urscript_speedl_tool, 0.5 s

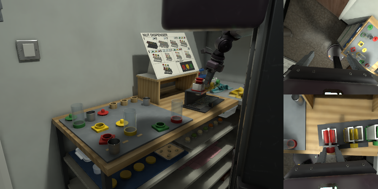R 356 247 1020, -22 96 20, 67 0 74, 27. L -365 -47 437, 0 100 0, 34 0 94, 110. Base. Camera 411, 0 30 96, 100 1 0

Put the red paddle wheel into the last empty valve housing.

speedl(in_tool([-0.009, 0.000, 0.022, 0.00, 0.00, 0.00]), a=5) # right
rq_move(219) # right
speedl(in_tool([0.000, -0.002, 0.000, 0.00, 0.00, 0.00]), a=5) # left
rq_move(0) # left
set_base([0.000, 0.000, 0.000])
